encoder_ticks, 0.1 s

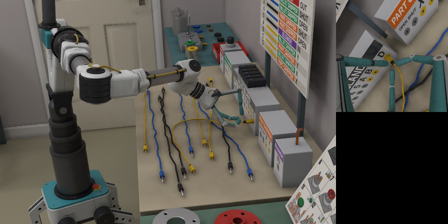R joints 85 98 -85 113 -137 48 49, 578 -593 53, 71 -36 -60, -63 7 -78, 21, tips 0 -16 164, 14 9 166, -15 9 166. Torso joints 251. Base. Camera -250 -1906 877, 33 83 -45, 91 -40 -6
3013,3162,1084,3331,490,2596,2611,21,0,-16,164,14,9,166,-15,9,166,251,0,0,2048

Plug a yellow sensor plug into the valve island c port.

3023,3216,1116,3398,529,2630,2587,25,0,-19,167,16,10,167,-17,10,167,251,0,0,2048
